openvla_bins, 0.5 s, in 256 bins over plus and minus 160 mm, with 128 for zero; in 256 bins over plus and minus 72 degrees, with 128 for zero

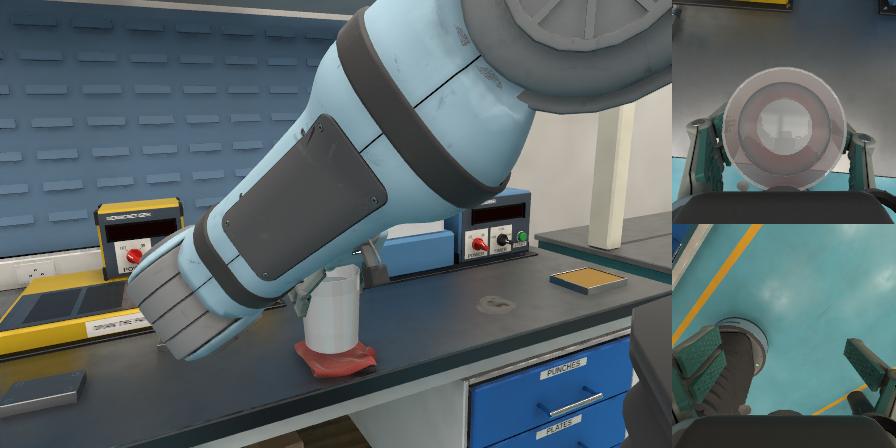R 840 56 433, 4 98 21, 93 4 -37, 120. L -11 103 640, -24 71 66, 88 -13 46, 85. Camera 339, -4 -98 -21

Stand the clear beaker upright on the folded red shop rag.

128 128 128 128 128 128 255 129 133 124 128 128 128 161
